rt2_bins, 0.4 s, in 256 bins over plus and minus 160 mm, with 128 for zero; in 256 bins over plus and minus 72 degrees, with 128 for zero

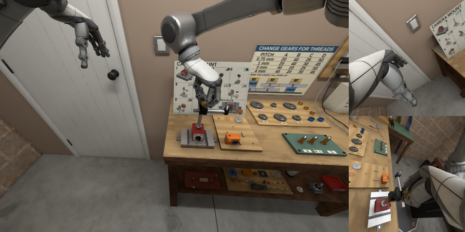R 528 -78 230, 1 0 -100, -56 -83 0, 11, tips 16 37 133, 26 63 135, 6 66 135, -11 43 69. L 586 293 353, 0 0 -100, -100 0 0, 104, tips 9 10 133, 25 -112 135, 7 -113 135, -11 -113 131. Base. Camera 141 7 485, 77 4 -64, 5 -100 0

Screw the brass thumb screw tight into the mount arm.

0 128 128 129 128 129 125 215 127 112 134 129 137 131 129 137 132 128 128 130 128 128 128 128 128 128 0 128 128 128 128 128 128 128 128 128 128 128 128 128 128 128
